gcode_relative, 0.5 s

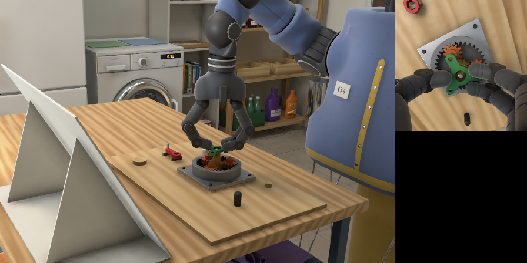R 636 40 76, 0 -1 -100, -90 44 0, 21, tips 0 -25 159, 15 19 160, -15 19 160. Camera 1212 891 450, -50 -81 -31, -86 51 3

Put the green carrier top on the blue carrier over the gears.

G91 G1 X0.1 Y0.4 Z-7.3 A0.0 B0.0 C0.0 S6.4
